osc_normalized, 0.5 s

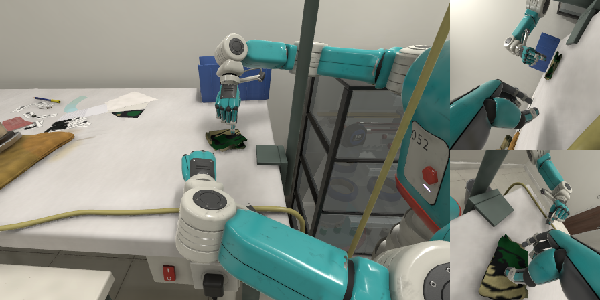R 427 -129 824, -3 -6 -100, 6 100 -6, 23, tips 10 8 82, 10 54 83, 4 28 49, -6 26 44, -14 26 39. L 475 36 812, 31 -64 -70, 0 74 -67, 3, tips 10 -22 82, 10 -40 83, 4 -29 49, -6 -27 44, -14 -26 39. Camera 398 357 1058, 9 -85 -52, -100 -9 -3

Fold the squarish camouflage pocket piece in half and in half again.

[0.014, 0.072, -0.011, -0.195, 0.076, -0.536, 0.31, 0.000, 0.000, 0.000, 0.000, -0.008, 0.000, 0.000, 0.000, 0.000, -0.001, 0.000, 0.008, -0.002, -0.006, 0.001, 0.000, 0.000, 0.000, 0.000, 0.000, 0.000, 0.91, 0.000, 0.000, 0.000, 0.000, 0.000, 0.000, 0.000, 0.000, 0.000, 0.000, 0.000, 0.000, 0.000, 0.000, 0.000]
